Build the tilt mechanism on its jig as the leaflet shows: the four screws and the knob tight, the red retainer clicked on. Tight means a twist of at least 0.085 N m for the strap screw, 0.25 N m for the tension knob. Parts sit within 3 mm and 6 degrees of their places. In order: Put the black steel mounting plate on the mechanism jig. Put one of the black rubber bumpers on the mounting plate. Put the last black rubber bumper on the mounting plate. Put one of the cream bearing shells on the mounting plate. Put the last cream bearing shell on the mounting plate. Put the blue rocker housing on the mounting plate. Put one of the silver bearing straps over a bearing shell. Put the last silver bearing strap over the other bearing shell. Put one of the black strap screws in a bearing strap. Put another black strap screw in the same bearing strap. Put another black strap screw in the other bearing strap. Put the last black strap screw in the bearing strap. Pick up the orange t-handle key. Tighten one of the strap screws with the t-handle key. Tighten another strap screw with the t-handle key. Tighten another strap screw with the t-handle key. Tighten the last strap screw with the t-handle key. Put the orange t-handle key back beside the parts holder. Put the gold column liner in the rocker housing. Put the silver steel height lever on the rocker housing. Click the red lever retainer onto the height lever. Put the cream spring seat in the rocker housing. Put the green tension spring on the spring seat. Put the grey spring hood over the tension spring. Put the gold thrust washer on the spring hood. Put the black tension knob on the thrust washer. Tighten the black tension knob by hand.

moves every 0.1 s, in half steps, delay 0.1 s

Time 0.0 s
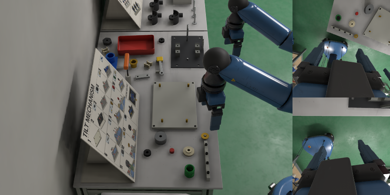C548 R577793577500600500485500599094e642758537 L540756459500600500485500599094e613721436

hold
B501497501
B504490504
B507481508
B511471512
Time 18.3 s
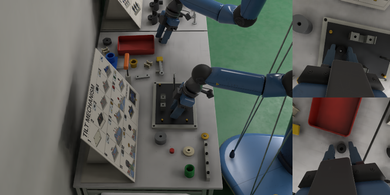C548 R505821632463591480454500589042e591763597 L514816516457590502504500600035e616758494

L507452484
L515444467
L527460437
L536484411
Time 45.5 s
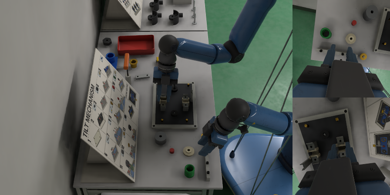C548 R505811528490593466401492506026e578791574 L536806463457590502504500600035e628793480

R496504498492500494500
R498506498490498494500
R498506500490498494500
R500508500494498494500
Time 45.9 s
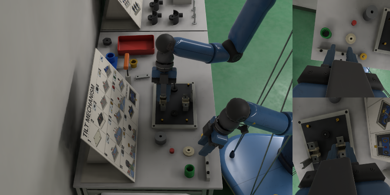C548 R504812528495592461400497505026e576790574 L536806463457590502504500600035e628793480

hold
R500500498498500498500
hold
hold
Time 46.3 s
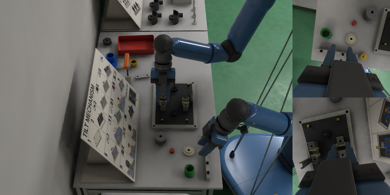C548 R504813528498591459400500505026e576790575 L536806463457590502504500600035e628793480

R500506498
R500512498
R500512498
R500510498500500500515
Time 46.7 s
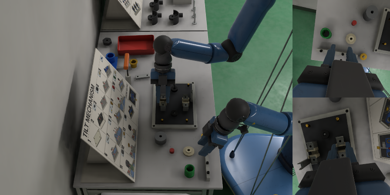C548 R504814528498591459400500505026e576790575 L536806463457590502504500600035e628793480

R500506498500500500508
hold
hold
hold
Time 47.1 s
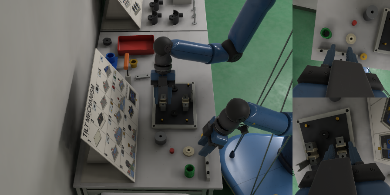C548 R504815527498591459400500505035e576790575 L536806463457590502504500600035e628793480

R502500502
R502496502
R500482502
R498464502500500502500
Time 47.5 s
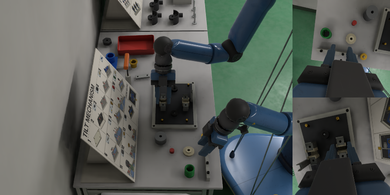C548 R504814528498591459400500505034e576790575 L536806463457590502504500600035e628793480

R490438510496500510500
R477416521493500522500
R454408544495500532500
R433408565496502538500
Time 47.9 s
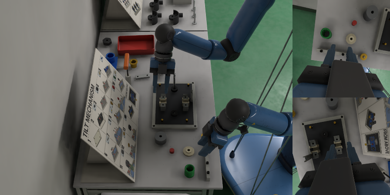C548 R499797533484588455401484505034e573789576 L536806463457590502504500600035e628793480

R419412577504504538500
R412418582513506533500
R410440584523510523500
R410464584530512511500
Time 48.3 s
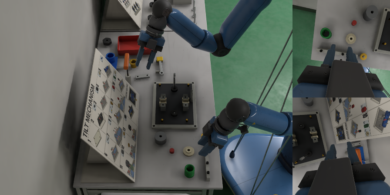C548 R482781549463584462408462507034e565786579 L536806463457590502504500600035e628793480

R410486582534512495500
R412502582535512481500
R419520577529508473500
R427536569521506469500
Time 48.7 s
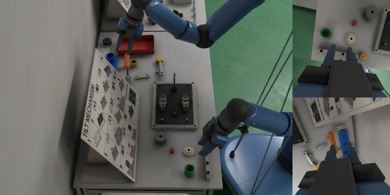C548 R461780569469595488405470505034e543771581 L536806463457590502504500600035e628793480

R438544557517504469500
R454548544513502471500
R467552533509502472500
R475556525507500478500
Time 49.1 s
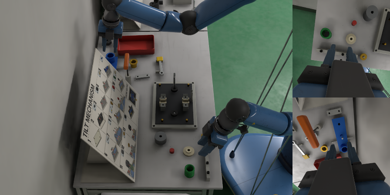C548 R450789579490599498401490505034e533759582 L536806463457590502504500600035e628793480

R485566515505500486500
R496570506500500492500
R500556500500500496500
R502532498
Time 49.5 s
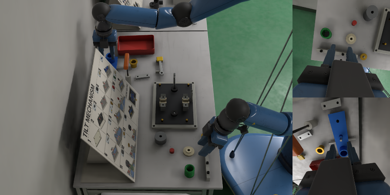C548 R447804582500600500400500504034e527749584 L536806463457590502504500600035e628793480

R502514496
hold
hold
hold
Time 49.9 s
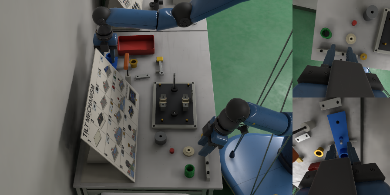C548 R447805582500600500400500504034e527749583 L536806463457590502504500600035e628793480

R500508498
R500518496
R500528496
R500536498
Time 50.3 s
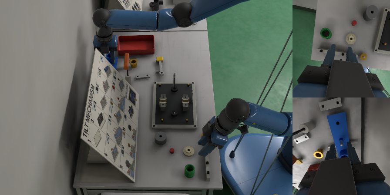C548 R447809581500600500400500504034e527749583 L536806463457590502504500600035e628793480

R500542500
R500542500
R500532500
R500520500500500500473
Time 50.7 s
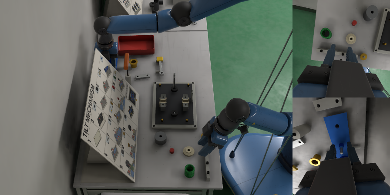C548 R447817581500600500400500504034e526748583 L536806463457590502504500600035e628793480

R500508500
hold
hold
hold
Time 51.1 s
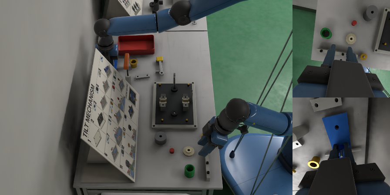C548 R447819581500600500400500504015e526747583 L536806463457590502504500600035e628793480

hold
R500498500
R500484500
R502466500500502500500
R504440504500512502500
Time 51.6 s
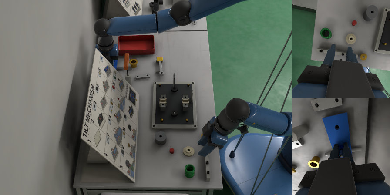C548 R447819581501600500400501504015e526748583 L536806463457590502504500600035e628793480

R512424506500526502500
R522436511500546500500
R531462515500562500500
R537482522500572500500
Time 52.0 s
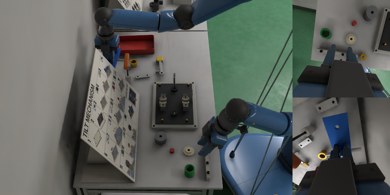C548 R450805583500600500405500531015e531756584 L536806463457590502504500600035e628793480

R541492524500578498500
R539496522500574498500
R531496517500566500500
R522496511500548500500
